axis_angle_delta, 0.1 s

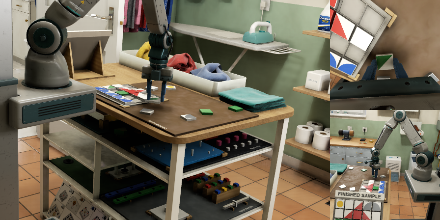R 442 -149 46, 0 0 -100, 53 -85 0, 41. Base. Camera -799 -1265 523, 72 62 -30, 67 -74 8

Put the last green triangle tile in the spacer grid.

position: -0.9 3.6 1.6; rotation: 0.00 0.00 -1.00 18.5; gripper: 3.6
base: 0.0 0.0 0.0
